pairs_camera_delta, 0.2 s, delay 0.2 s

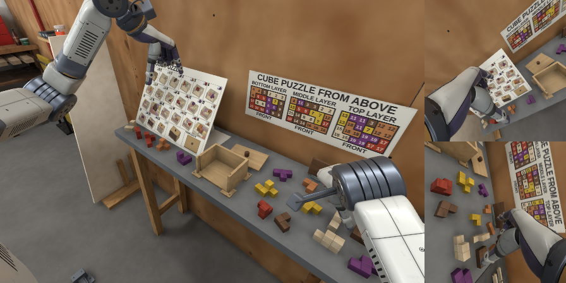R 293 144 503, 43 72 54, -1 -60 80, 72, tips 15 -12 123, 15 106 124, 6 44 74, -10 40 66, -22 39 60. L -134 -191 610, 0 81 59, -65 45 -62, 72, tips 15 12 123, 15 -106 124, 6 -44 74, -10 -40 66, -22 -39 60. Camera 516, 0 -81 -59

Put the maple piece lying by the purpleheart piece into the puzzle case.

R: position x=-6 y=+6 z=-33 rotation rx=+0.4 ry=-4.1 rz=+17.6 grip=-1 thumb thumb_x=+0 thumb_y=+0 thumb_z=+0 index index_x=+0 index_y=+0 index_z=+0 middle middle_x=+0 middle_y=+0 middle_z=+1 ring ring_x=+0 ring_y=+0 ring_z=+0 little little_x=+0 little_y=+1 little_z=+1 | L: position x=+0 y=+0 z=+0 grip=-1 thumb thumb_x=+0 thumb_y=+0 thumb_z=+0 index index_x=+0 index_y=+0 index_z=+0 middle middle_x=+0 middle_y=+0 middle_z=+1 ring ring_x=+0 ring_y=+0 ring_z=+0 little little_x=+0 little_y=-1 little_z=+1
